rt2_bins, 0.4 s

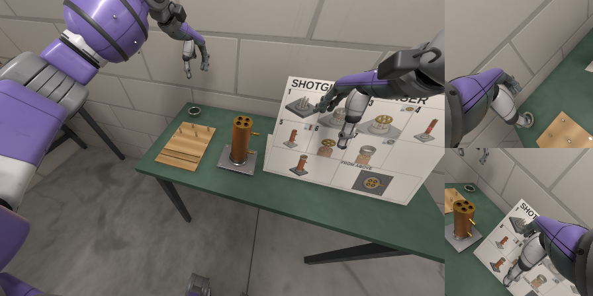R 487 -131 232, 0 0 -100, 97 26 0, 96, tips 15 -12 123, 21 106 124, 4 106 125, -13 107 122. L 654 263 235, -2 0 -100, -96 29 2, 62, tips 15 -8 125, 24 -85 126, 6 -85 126, -10 -40 66. Head 17 50. Camera 172 23 449, 62 19 -76, 29 -96 0

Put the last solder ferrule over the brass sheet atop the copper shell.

0 128 128 128 128 128 128 0 128 128 128 128 128 128 128 128 128 128 128 128 153 158 73 128 126 132 92 128 128 128 128 128 128 128 128 128 128 128 128 128 128
